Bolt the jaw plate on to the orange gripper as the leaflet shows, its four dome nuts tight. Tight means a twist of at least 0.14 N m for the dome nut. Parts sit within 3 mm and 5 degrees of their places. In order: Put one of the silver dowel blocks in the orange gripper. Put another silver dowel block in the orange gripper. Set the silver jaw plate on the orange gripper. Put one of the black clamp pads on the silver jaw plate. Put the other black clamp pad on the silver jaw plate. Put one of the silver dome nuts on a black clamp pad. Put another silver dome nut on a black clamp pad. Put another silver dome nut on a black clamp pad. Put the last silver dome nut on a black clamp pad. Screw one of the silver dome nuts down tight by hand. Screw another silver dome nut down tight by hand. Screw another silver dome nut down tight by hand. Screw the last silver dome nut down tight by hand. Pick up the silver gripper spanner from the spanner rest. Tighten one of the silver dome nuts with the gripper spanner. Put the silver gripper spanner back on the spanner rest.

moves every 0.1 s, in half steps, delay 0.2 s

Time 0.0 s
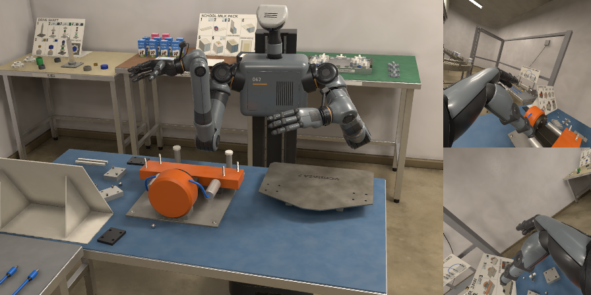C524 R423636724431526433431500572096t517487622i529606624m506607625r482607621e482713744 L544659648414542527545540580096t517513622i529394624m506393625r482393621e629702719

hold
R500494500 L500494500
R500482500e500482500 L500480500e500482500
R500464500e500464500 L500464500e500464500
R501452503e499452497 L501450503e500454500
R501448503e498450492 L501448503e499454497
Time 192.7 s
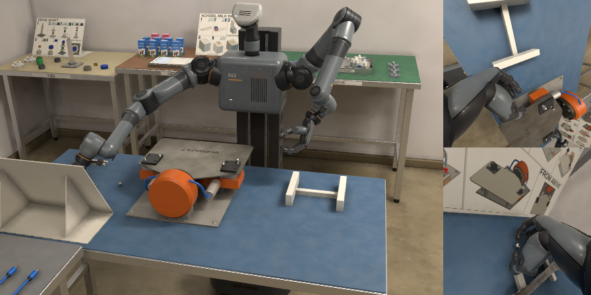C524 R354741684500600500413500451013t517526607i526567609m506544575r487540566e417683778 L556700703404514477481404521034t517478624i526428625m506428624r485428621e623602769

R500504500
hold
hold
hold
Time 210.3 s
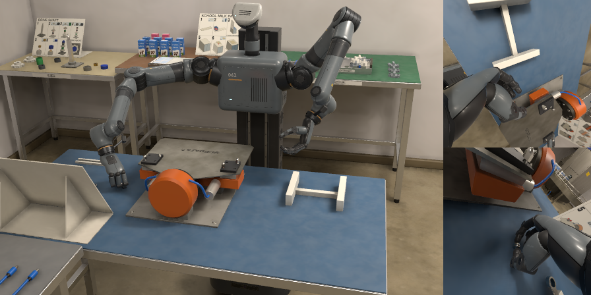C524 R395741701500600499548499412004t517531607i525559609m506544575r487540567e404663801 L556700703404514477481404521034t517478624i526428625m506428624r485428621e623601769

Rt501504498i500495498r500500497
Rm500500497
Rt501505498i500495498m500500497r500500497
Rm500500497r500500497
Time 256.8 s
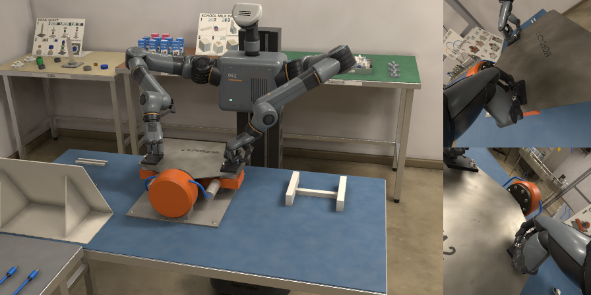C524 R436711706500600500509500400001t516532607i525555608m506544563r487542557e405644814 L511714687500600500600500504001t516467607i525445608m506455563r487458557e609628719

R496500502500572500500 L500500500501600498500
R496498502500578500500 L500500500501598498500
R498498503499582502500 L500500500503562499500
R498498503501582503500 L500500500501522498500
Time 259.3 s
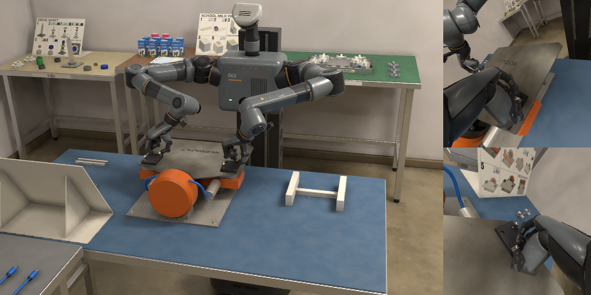C524 R435710708499600500402499479005t516529607i525557608m506544563r487542557e408656788 L510713687500600500576500435006t516470607i525442608m506455563r486457557e601644711

R500502500499442497500t501501500i500502500m500499507r500499506 L502498501499420502500t500499500i500499500m500500506r500501506
R499502497499454497500t500503500m500500505r500499505 L499498502501436503500m500500505r500501505e502432527
R501502498501462498500t500503500m500501504 L500500500501448503500m500501504r500501504
R501500498501464498500r500500502 L501500498499452502500m500500503e483440520
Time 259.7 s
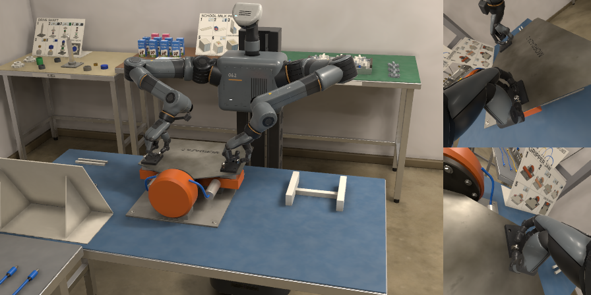C524 R435710707499600500423500436010t517526607i525563609m506543571r487541563e405651800 L511713687501600500600499497009t517471607i526436609m506456570r487459563e610633718

R501500498498464499500 L502500501500452500500m500500502
R501500498498460499500 L502500504500446500500
R501500498501456498500 L503502502499438502500
R501500498501454498500 L504500498499434502500e517532492
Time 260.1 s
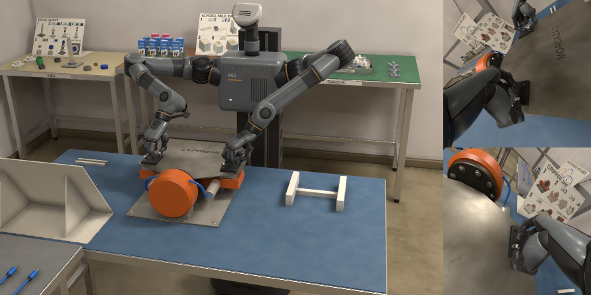C524 R435710707499600500444500417009t517529607i525563609m506544575r487540566e404649807 L511713686501600500594499534009t517471607i525436609m506456575r487460566e608621722

R499500497499444497500 L502498497499422502500
R499500497499432497500 L499498502499406502500e466508479
R501500498501424498500 L499498502499394502500
R501500498501422498500 L500498500499392502500e418492473
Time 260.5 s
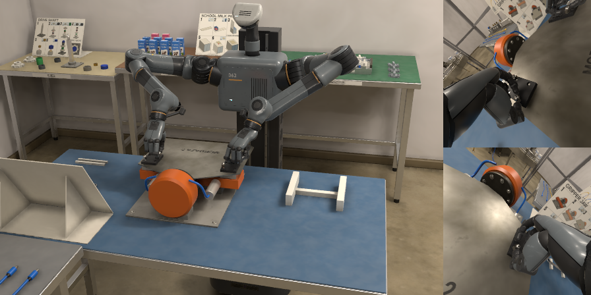C524 R436710706500600500478500403008t517529607i525563609m506544575r487540566e405646812 L512713686501600500566499575009t517472607i525436609m506456575r487460566e610627720

R502500497501422498500 L502500501500392500500
R504500498501422498500 L502500504501392498500e405496480
R504500500501420498500 L501502505503392499500
R504498500501418498500 L500500504501390498500e408510489
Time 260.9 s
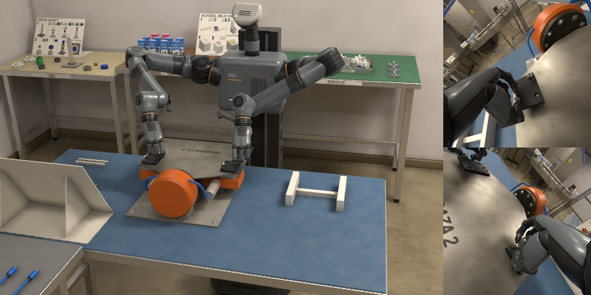C524 R436710706499600500533501406008t517529607i525564609m506544575r487540566e405644813 L512713687499600500494500600009t517472607i525436609m506456575r487460566e595627715

R507498500502418497500 L499502506501406498500
R507500500502416497500e504526439 L499500506501446498500
R505500503501418498500
R505498503503418499500
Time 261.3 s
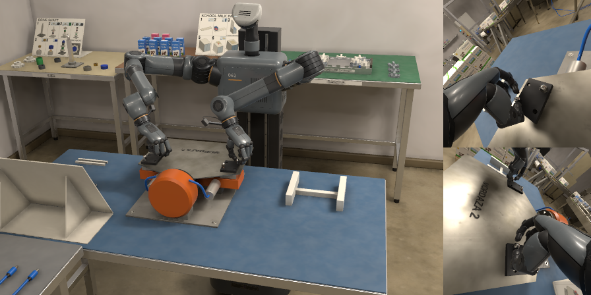C524 R437710705499600499580500440008t517529607i525564609m506544575r487540566e405647804 L513713687499600499427500568009t517472607i525436609m506456575r487460566e578629712

R504498505503418499500
R502500504503418499500e522522429
R501500503502428501500
R501500503503460502500
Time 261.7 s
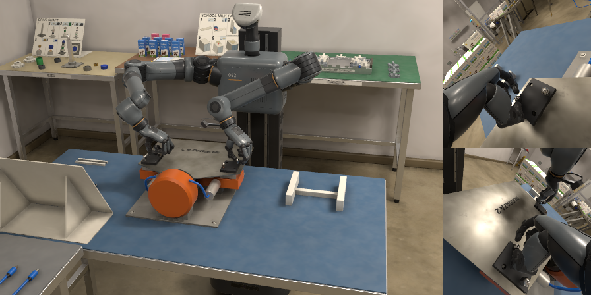C524 R438710706500600499600499495008t517529607i525564609m506544575r487540566e407653791 L513713688500600500422500563009t517472607i525436609m506456575r487460566e576629712

hold
hold
hold
hold
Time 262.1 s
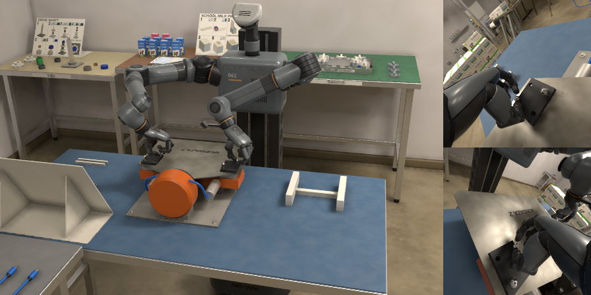C524 R438710706500600500596500528008t517529607i525564609m506544575r487540566e410655782 L513713688500600500422500563009t517472607i525436609m506456575r487460566e576629712

R500500500500500500500
R502502501t500503500i500496500 L501502498t501496500i500504500
R500506500t500504500 L500506500
R500508500i499496500 L500508500i499505500
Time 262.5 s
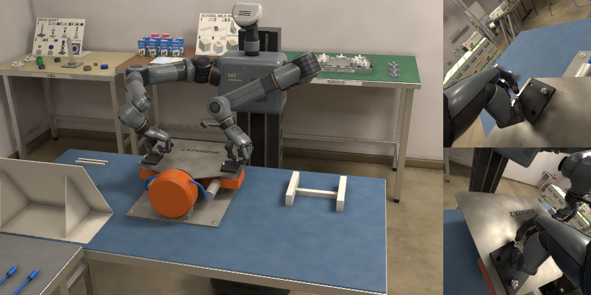C524 R438710706500600500596500528008t517529607i525564609m506544575r487540566e410655782 L513713688500600500422500563009t517472607i525436609m506456575r487460566e576629712

Rt500498500i499495500 Lt500502500i500505500
Li500505500
Ri499495500 Li500501500
R500500500499512502500t501502499i500499499 L502500501500516500500t501497499i500502498m500500499
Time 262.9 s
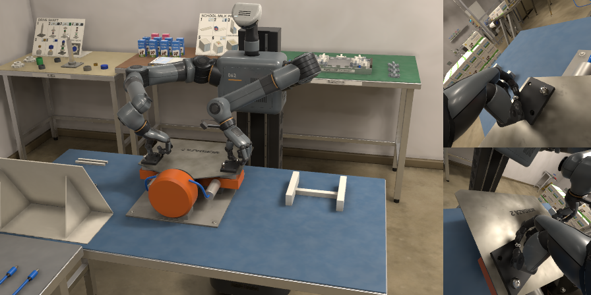C524 R438711706500600500596500528004t517531608i525558609m506544575r487540566e410656782 L513714688500600500422500563004t517469607i525442609m506456575r487460566e576630712

R498500499499544502500t501506498i500497497m500500497r500500497 L500500500500558500500t501494498i500504497m500500497r500500497e539484505
R497500498499570502500 L499498497500596500500t501496499i500503498
R497498498499580502500t501505499i500496498m500500497r500500497e481470566 L499496497500610500500t500496499m500500497r500500497
R498498499497582501500t501505498i500495497m500500497r500500497 L499498497500614500500t500495499i500504498m500500497r500500497e597494517
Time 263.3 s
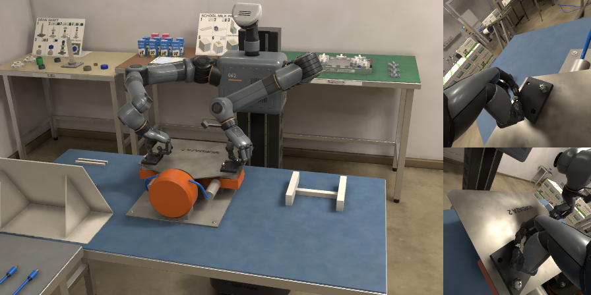C524 R438711706499600500599501514003t517531607i525556608m506544574r487540566e408655786 L513714687500600500435500576003t518469607i525444608m506456574r487460566e579629712

R497500498498582499500t501506498i499494497m500500497r500500497 L499498497497614501500t500494498i499505497m500500497r500500497
R496500500498582499500t501507497i499493496m500500497r500500497 L498498499499612502500t501493497i500506497m500500497r500500497e594504527
R496500500499582502500t502507497m500500497r500500497 L498498499500612500500t501493497i499507496m500500497r500500497
R496500500499578502500t502509497i499491496m500500497 L498498499499606502500t501493497m500500497e558496528
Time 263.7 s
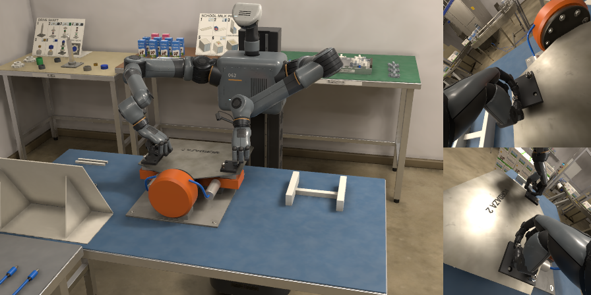C524 R437711706500600500590501456001t517532607i525555608m506544570r487541561e405649799 L512714687501600500512500599002t517468607i525444608m506456570r487460561e598627715

R496500500497566501500m500500497r500501498 L498498499499592502500t501491497i499509496m500500497r500499498
R496498502497558501500m500500497r500501498 L497498501502580501500m500500497r500499498e494460517
R496500502499550502500 L498500499502570501500
R496500500500540500500 L499498497499554502500t503492497i499509495m500499498r500499499e462450509
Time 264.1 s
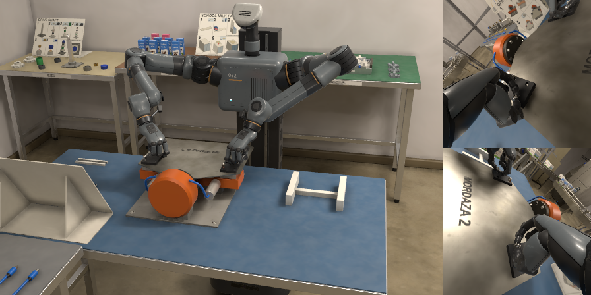C524 R436711706500600500553500415001t516532607i525555608m506544566r487541558e405644810 L512714687501600500577499564001t517467607i525444608m506456566r487459558e610626720

R497500501498532499500m500501499r500501499 L499498497497542501500e481484500
R498500499500530500500 L499500497498538499500
R498500499499528502500 L498500499500538500500e528558482
R498500499499528502500r500501500 L498500499501540498500
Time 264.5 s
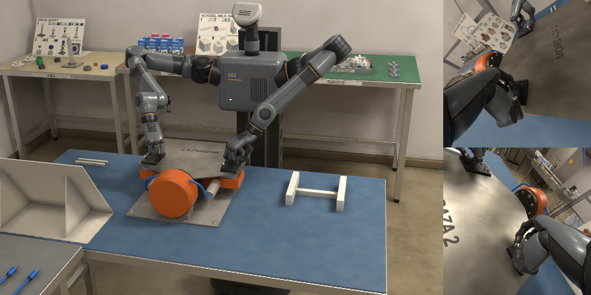C524 R436711706500600500525500403001t516532607i525555608m506544564r487542557e405643813 L511714687500600500596500526001t517467607i525445608m506455563r487458557e604618722

R497500501500534500500t503507497i500494497 L501500498501548498500
R497500501500548500500t503504498i500497498 L500500500501566498500
R496500502500558500500i500496498 L499500502501582498500
R496500502499568502500t502506498i500494497 L499500502501596498500e455560466
